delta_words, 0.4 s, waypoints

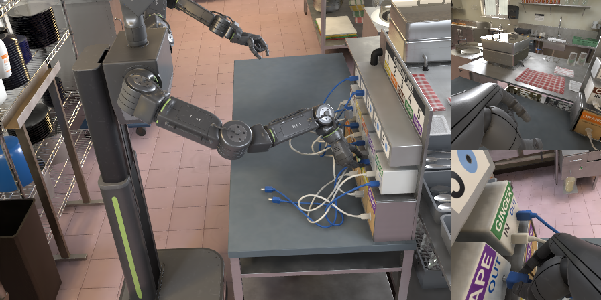R 343 981 1353, 75 63 20, -14 45 -88, 2, tips 12 29 104, 13 48 105, 6 37 53, -8 36 47, -18 35 43. L 72 845 1926, 44 71 -56, -78 -1 -62, 15, tips 13 -20 104, 13 -59 105, 5 -36 63, -8 -34 55, -18 -33 50. Base. Camera 1178, -5 55 83, 100 9 0

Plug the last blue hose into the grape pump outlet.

R right 6 up 1 away 2 tipaway 0 close 2t506526488i505475487m500500500r500500500l501499501 L right 1 tipaway 0 close 1t501500500i500500500m500500500r500500500l500500500 B500500500
